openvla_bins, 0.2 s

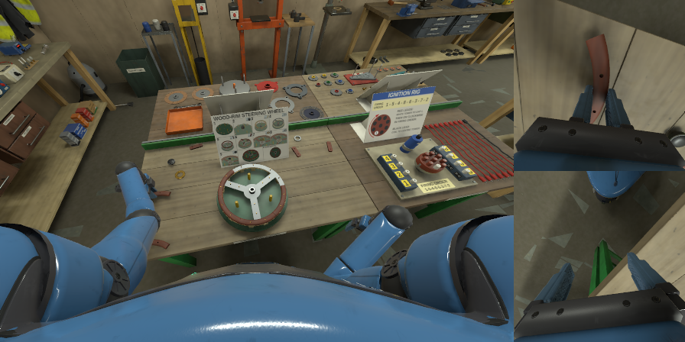R 434 267 720, 0 55 83, -84 -45 30, 94. L -547 119 907, 0 55 83, -29 -80 53, 25. Base. Camera 847, 0 -55 -83

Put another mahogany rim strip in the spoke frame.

128 128 128 128 128 128 255 128 116 110 128 128 128 1 128 128 128
